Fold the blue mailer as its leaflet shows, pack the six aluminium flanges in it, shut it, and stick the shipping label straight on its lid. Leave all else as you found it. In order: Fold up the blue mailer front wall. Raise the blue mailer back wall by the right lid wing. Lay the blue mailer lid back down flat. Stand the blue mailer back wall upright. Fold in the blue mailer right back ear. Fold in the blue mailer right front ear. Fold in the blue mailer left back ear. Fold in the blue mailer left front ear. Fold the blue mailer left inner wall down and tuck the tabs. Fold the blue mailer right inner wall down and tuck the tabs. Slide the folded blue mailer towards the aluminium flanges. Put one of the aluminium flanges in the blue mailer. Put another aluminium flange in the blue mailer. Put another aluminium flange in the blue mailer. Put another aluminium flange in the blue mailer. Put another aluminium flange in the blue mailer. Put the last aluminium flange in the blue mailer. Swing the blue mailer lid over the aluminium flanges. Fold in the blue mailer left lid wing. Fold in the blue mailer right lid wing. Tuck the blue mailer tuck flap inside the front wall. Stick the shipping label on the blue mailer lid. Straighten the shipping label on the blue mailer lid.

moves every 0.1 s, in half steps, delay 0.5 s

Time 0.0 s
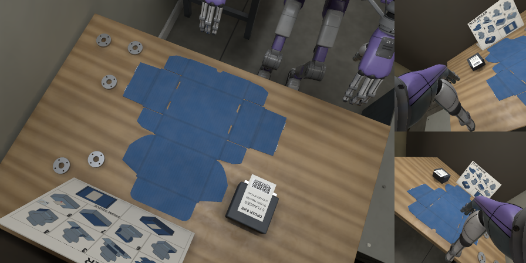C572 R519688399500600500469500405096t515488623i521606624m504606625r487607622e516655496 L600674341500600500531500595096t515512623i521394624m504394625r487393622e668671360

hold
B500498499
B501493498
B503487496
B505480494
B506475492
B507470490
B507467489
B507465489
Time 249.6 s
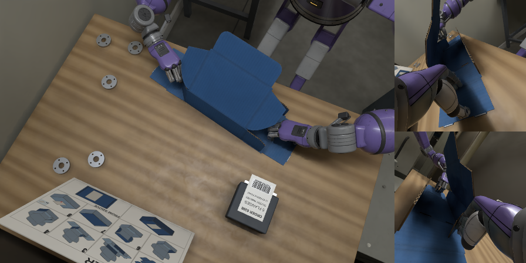C572 R489735371525586457547450427000t521544580i517547624m506544575r490540566e492703473 L575743323499600500589501455055t515489624i521419626m504418625r488417622e667692325

R528506492496510512500i499503501
R528506492496510512500
R530508490496512512500i499504502 Lt503492500i500497501m499497501
R532508488496512512500
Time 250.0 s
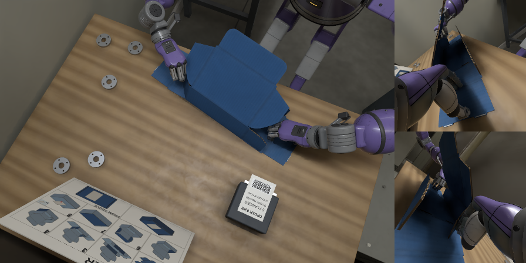C572 R492734371515585450544449426000t521544580i518544622m506544575r490540566e493701480 L575743323500600500589500455056t514490624i521420625m504417625r488417622e667693325

R534512486498512512500 Lt504491500i499495501
R532512486498512514500 Li499493501
R530510484500510512500 Lt504490500i499490501
R532510482500508510500e492498488 Li499488501m500495502
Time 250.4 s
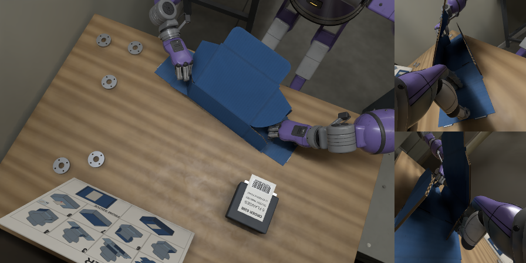C572 R495734369503583445542449425000t521544580i519539620m506544575r490540566e494697484 L575743322500600499589500455056t514491624i521422625m504418625r488417622e667692325

R524510480500506510500i499507503 Lt503490500i500485501m500494502
R518512480502504510500 Lt503490500i500483501
R512512484 Li500482500
Rm499502502 Lt501492500i501482500m500493502
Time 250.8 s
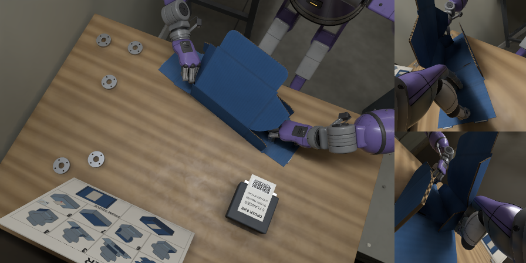C572 R499734367494581442539448424000t521544580i519539620m507543574r490540566e493694485 L575743322500600499589500455053t514491624i521426625m504419625r488417622e667692325

Ri499505502 Li501483499m500493501
R510506492 Lt500493499
Lm500492501
R510508492i499503501m498502503 Li500500501
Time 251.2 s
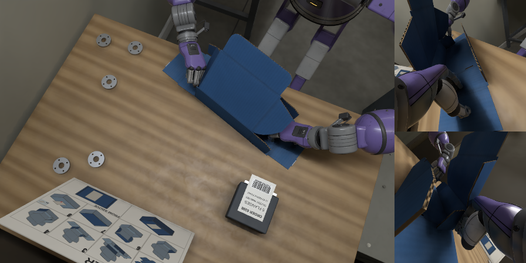C572 R502734365489580441537448423000t521544580i519541621m507542573r490540566e492694484 L575743322499600500589501455051t517488625i520423625m504419625r488417622e667692325

Rm498503503 Li500503501m500491502
Ri499502501 Lt499493500i500505501
Li501506501
Ri500501500e520536496 L502526504i501508501m500491502
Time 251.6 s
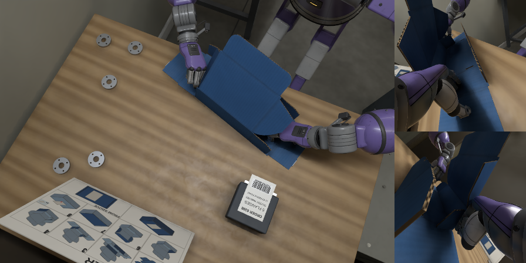C572 R502734365488580441537448423000t521544580i518543622m507543573r490540566e493696484 L575743322499600499590500455060t517488625i521407624m504419625r488417622e667692325

Ri500500499m499503504e522538498 Lt499492500i501510501
R506506498506496502500e506512498 Li500510500
R500506506508492500500m499503504 Lt499492500i500511500
R494508512508490500500i499502501e480462500 Li500512500
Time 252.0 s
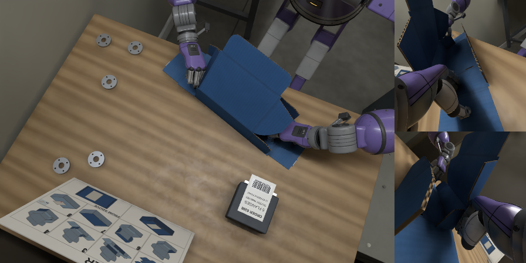C572 R501734364488580441537448423000t521544580i518544623m506543573r490540566e493696484 L575743322499600500590501455061t517489624i521408625m504418625r488417622e667692325

R484506516510490498500i500498500 Lt499493500i500511500
R474504516510490496500i500501501m500501500 Li500507499
R470500512508490496500i500498499m501499499 Lm500495501
R472500510508488496500i500497499m501498497 Lt499495500m500496501
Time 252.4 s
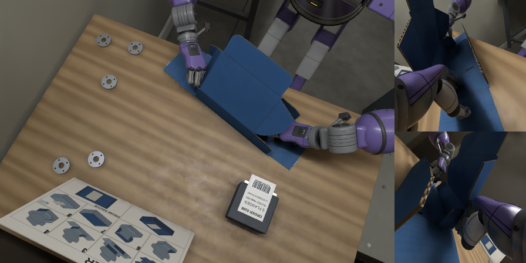C572 R502735365491581442538449423000t521544580i518544622m506544575r490540566e493696484 L575743322498600500590501456059t516488624i521413625m504417625r488417622e667692325

R476500508510488496500i499502501 Lt499496500i500496500
R478500506508490496500i499505503 Li500494501m500497502
R482502504506492496500 Lt498497500
R486502502506494498500
